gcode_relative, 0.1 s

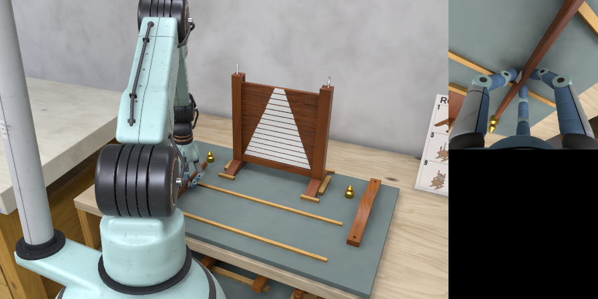R 452 224 40, 0 0 -100, -4 100 0, 25, tips 0 -22 147, 18 10 147, -17 10 147. Base. Camera -459 -393 787, 77 40 -50, 45 -89 -3

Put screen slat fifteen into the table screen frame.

G91 G1 X0.0 Y0.0 Z0.0 A0.0 B0.0 C0.0 S24.7
M100 (thumb) 0.0 0.7 -1.4
